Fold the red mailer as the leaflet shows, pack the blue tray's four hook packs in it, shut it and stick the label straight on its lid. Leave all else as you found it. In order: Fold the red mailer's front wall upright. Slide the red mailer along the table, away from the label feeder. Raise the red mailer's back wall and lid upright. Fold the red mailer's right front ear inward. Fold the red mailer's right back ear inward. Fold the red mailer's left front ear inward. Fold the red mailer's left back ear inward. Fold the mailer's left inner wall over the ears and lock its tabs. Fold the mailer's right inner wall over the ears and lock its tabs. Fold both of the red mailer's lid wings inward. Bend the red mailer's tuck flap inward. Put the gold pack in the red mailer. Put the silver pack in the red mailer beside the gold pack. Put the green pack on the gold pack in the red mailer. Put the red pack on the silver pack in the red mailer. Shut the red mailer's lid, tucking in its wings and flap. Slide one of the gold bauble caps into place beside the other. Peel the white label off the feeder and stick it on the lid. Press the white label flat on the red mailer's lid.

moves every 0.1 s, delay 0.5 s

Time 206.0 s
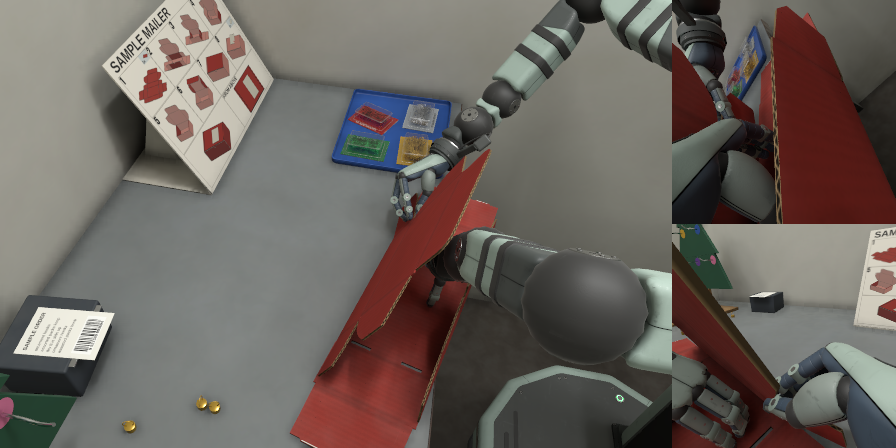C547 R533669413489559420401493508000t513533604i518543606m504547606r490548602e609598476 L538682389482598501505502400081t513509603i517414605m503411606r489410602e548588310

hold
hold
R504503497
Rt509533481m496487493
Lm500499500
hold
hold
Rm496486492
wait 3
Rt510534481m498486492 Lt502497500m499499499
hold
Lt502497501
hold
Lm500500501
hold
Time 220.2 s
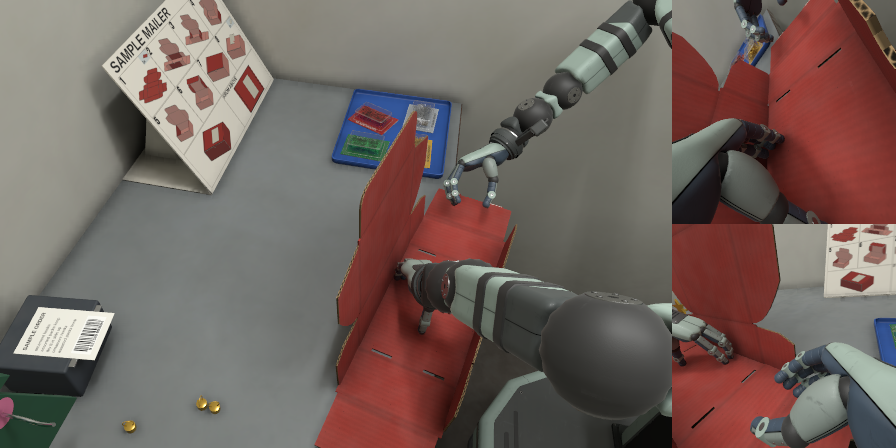C547 R564670424489554416402506516040t513513604i517564605m504567605r489567602e646603484 L533682376489599500509501400081t513511603i518411604m502406604r490410602e549588299

Li500500501
Lm501512502
Lt501496501
Lt501497501i500499500
hold
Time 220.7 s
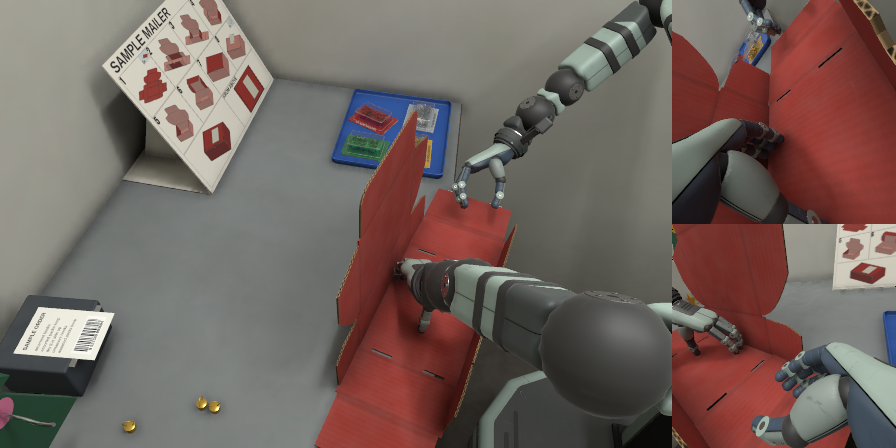C547 R566670423493554416401508514039t513513604i517565606m504565605r489566602e647604484 L533682376489599500509501400081t513510603i518412604m503408604r490410602e549587299

Lm501511502
Li499500500
hold
hold
Lm501511502
Li501500500
hold
hold
Lm501511503
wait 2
Lm501511502
hold
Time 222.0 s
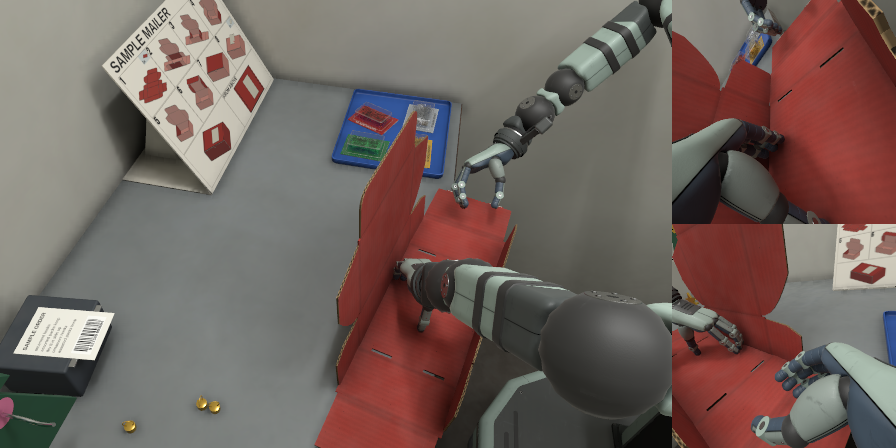C547 R565670423493554416401508514039t513513604i517565606m504565605r489566602e647604484 L533682377489599501510502400081t513509603i518411604m503410605r490410602e549588299

Lm501511501
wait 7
Lm500510501
hold
hold
hold
hold
hold
hold
Lm501509501
hold
hold
hold
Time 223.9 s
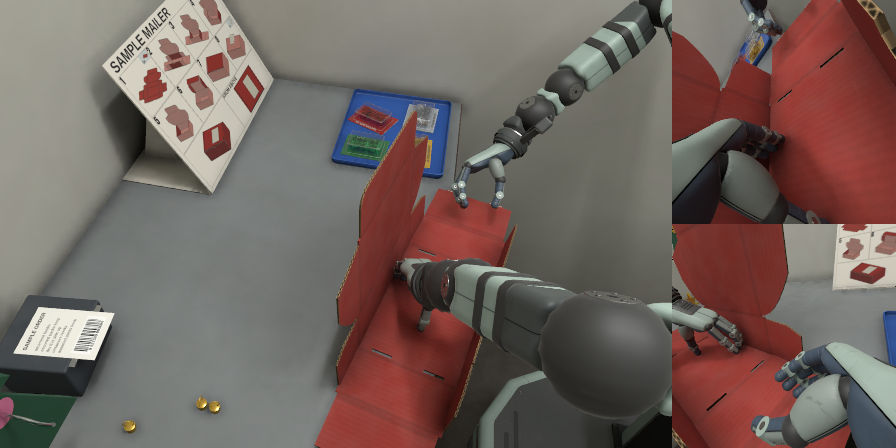C547 R565670423493554416401508514039t513513604i517565606m504565605r489566602e647604484 L533682377489599501510502400081t513509603i518412604m503411605r490410602e549588299

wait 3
R511501489502505500500
R521501480503510499500 Lm501508501
R526501476503511499500
R523501476503510499500 Lm501508502
R510501476502507499500 Lm501507502
R495501475e438478506
R487502473501500500500
R484502468
R484500466 Lm501506501
